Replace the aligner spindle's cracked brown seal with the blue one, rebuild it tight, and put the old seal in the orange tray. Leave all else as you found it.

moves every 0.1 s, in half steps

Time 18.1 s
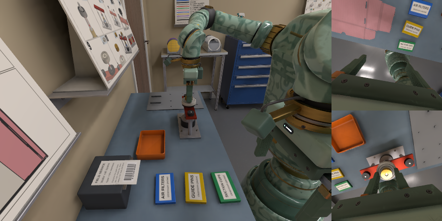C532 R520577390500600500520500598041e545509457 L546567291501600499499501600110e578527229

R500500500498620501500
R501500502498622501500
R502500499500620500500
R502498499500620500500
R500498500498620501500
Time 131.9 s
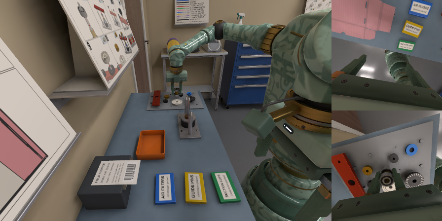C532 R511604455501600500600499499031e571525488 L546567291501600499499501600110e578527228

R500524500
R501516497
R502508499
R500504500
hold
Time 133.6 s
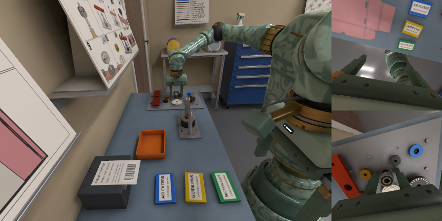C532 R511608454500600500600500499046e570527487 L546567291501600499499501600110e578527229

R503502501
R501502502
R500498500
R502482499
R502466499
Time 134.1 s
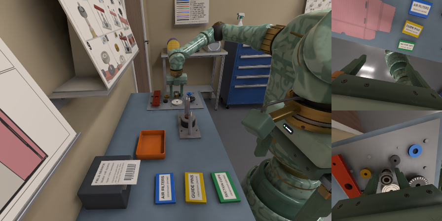C532 R511606455500600500600500499045e571527487 L546567291501600499499501600110e578527229

R502448499
R502434493498506501500
R506426465490528502500
R511426435482552503503
R515434412478566504500
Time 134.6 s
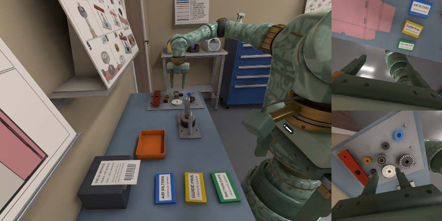C532 R513588445497600492596501473048e574522489 L546567291501600499499501600110e578527229

R514440400477570507495
R514448393478570511500
R513452392480570514500e486488491
R513456392481572516500
R512458390481572518500
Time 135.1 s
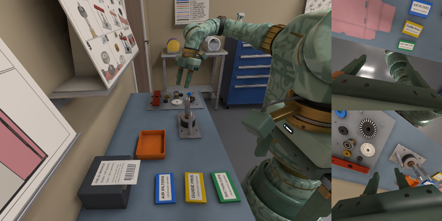C532 R516575417475595483559501419043e571520487 L546567291501600499499501600110e578527229

R512464390485570521500
R511472392489570521500
R511488397492572523500
R511514409494566522500
R509554447497540514500
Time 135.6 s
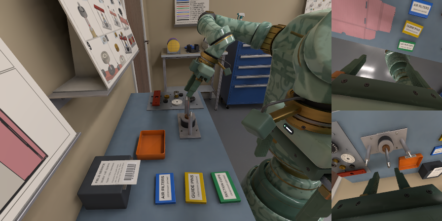C532 R519573391451587500501500400043e549514465 L546567291501600499499501600110e578527229

R502584484
R500590504e486548491
R500580504e491542493
R501564502
R503548501
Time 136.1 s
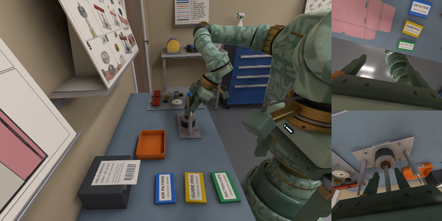C532 R519594390450587501499500400043e543524459 L546567291501600499499501600110e578527229

R503532501
R501520502
hold
R500502500500500500476
hold
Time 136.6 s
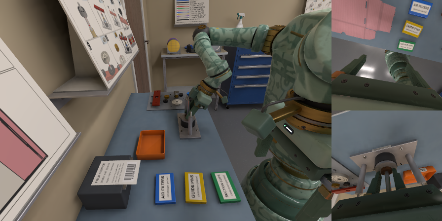C532 R519598390450587501499500400029e543528459 L546567291501600499499501600110e578527229

hold
hold
R501496502
R501486502
R503472501
R503456501
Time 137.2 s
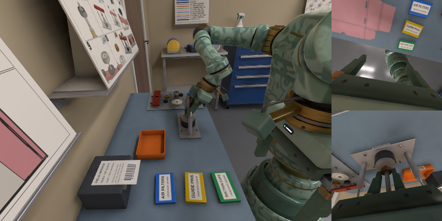C532 R519594390450587501499500400029e543526459 L546567291501600499499501600110e578527228

R503444501
R503440501
R503444501
R500456500
R501472502
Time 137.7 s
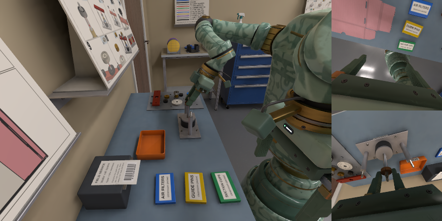C532 R519581390450587500499500400029e545518461 L546567291501600499499501600110e578527229

R501484502
hold
hold
hold
R501496502
R501486502
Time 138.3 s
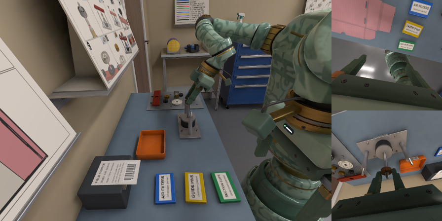C532 R519580390450587501499500400029e545517461 L546567291501600499499501600110e578527229

R503472501
R503458501
R500452506500502500500
R482466531500508500500e521478522
R462494560500516500500
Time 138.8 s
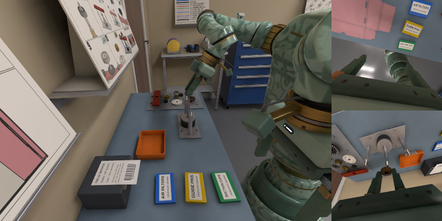C532 R517570393450587502497500400029e548512463 L546567291501600499499501600110e578527229

R449528583498522501500
R445556590498524501500
R444570591501524502500
R445578589503524501500
R450580584501524502500
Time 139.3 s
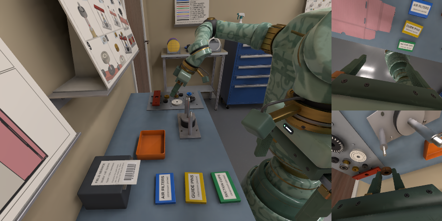C532 R503585416452587512475500403029e555522475 L546567291500600499499501600110e579527228

R454582579501524502500
R464576562501520502500
R476566542501514502500
R487550522501508502500e494520496
R496538506
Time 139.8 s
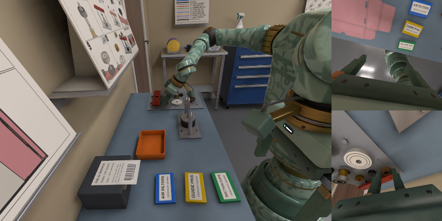C532 R494604431454587520460500408029e557532477 L546567291500600499499501600110e578527229

R499524498
R501516497
R502508499
R502504499
hold
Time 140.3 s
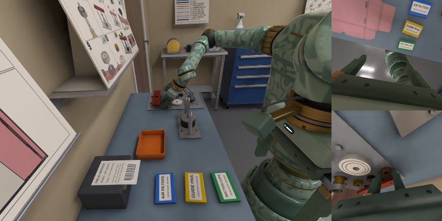C532 R494608430454586520460501408029e556534476 L546567291500600499499501600110e578527229

hold
R500504500497500499514
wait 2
R500500500
R500496500
R500492500
